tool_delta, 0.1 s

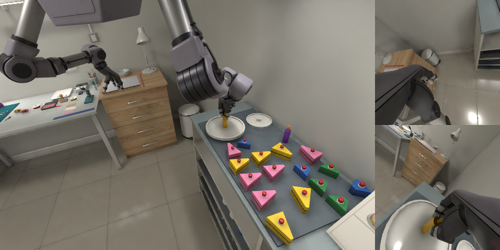R 132 500 748, 0 100 -1, -30 1 95, 17, tips 15 29 124, 22 62 125, 5 62 126, -11 40 59, -27 38 54. L -475 392 953, -19 94 -28, -49 -34 -80, 96, tips 15 12 123, 26 -105 124, 5 -106 125, -16 -106 122, -40 -102 103. Base. Camera 604, -6 58 81, 99 11 0

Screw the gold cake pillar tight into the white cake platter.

R501499500500499554485t502516495i499490497m500490496r500501498l500501498 L500500500500500500500
